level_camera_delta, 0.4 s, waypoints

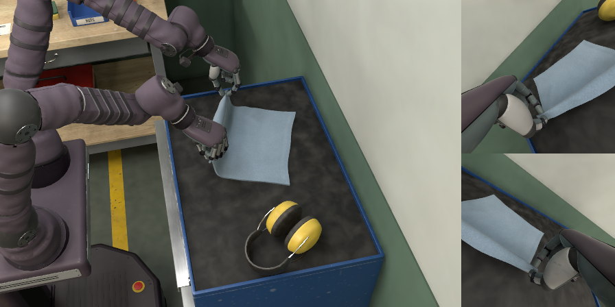R -99 1025 913, 0 100 0, 99 0 -14, 0, tips 15 32 139, 15 50 139, 7 37 66, -10 36 58, -23 36 52. L -64 1025 1162, 0 100 0, -99 0 14, 0, tips 16 -33 139, 15 -50 139, 7 -37 66, -9 -36 58, -23 -36 52. Camera 2062, -4 74 67, 100 5 0

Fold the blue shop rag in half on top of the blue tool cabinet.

R554461491t501510497i502494498m500500500r500500500l500500500 L554461490500499500500t500491498i501508497m500500500r500500500l500500500
